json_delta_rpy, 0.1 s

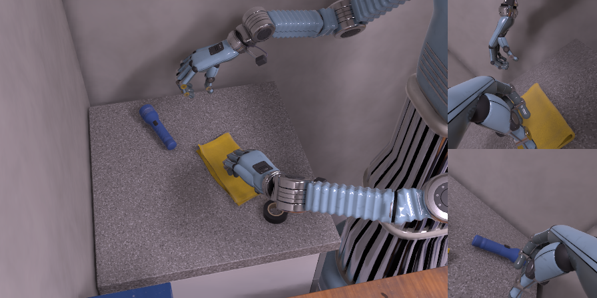R 619 -253 978, 1 0 -100, 100 0 1, 36, tips 16 63 127, 25 115 128, 7 115 127, -11 116 123, -28 119 106. L 545 49 933, 3 -11 -99, -29 95 -12, 43, tips 16 -59 127, 25 -119 127, 7 -119 127, -11 -120 122, -28 -122 107. Camera 773 811 1935, -13 -65 -75, -98 20 0

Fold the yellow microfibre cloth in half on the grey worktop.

{"left": {"rotation": {"roll": -0.1, "pitch": -0.2, "yaw": -0.3}, "grip": 0.40}}
